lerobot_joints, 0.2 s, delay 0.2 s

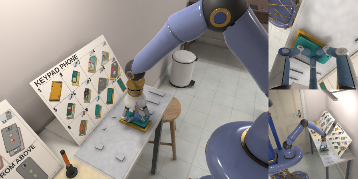R joints -7 40 -5 103 5 37 -3, 528 28 830, 0 0 -100, 100 4 0, 17, tips 0 -17 132, 14 8 132, -15 8 132. Torso joints 524. Base. Camera 264 512 1467, 37 -66 -65, -88 -48 -1
{"j1.pos": -6.9, "j2.pos": 40.3, "j3.pos": -4.6, "j4.pos": 102.7, "j5.pos": 5.0, "j6.pos": 37.2, "j7.pos": -3.2, "grip.pos": 12, "thumb_x.pos": 0.0, "thumb_y.pos": -16.7, "thumb_z.pos": 132.2, "index_x.pos": 14.3, "index_y.pos": 8.4, "index_z.pos": 132.1, "middle_x.pos": -14.6, "middle_y.pos": 8.0, "middle_z.pos": 132.1, "t1.pos": 523.9, "forward.pos": 0.0, "left.pos": 0.0, "turn_left.pos": 0.0}

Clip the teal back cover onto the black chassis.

{"j1.pos": -7.3, "j2.pos": 38.0, "j3.pos": -4.8, "j4.pos": 103.1, "j5.pos": 4.8, "j6.pos": 39.2, "j7.pos": -2.8, "grip.pos": 17, "thumb_x.pos": 0.0, "thumb_y.pos": -21.2, "thumb_z.pos": 132.8, "index_x.pos": 18.3, "index_y.pos": 10.9, "index_z.pos": 132.7, "middle_x.pos": -18.7, "middle_y.pos": 10.6, "middle_z.pos": 132.7, "t1.pos": 523.9, "forward.pos": 0.0, "left.pos": 0.2, "turn_left.pos": 0.0}
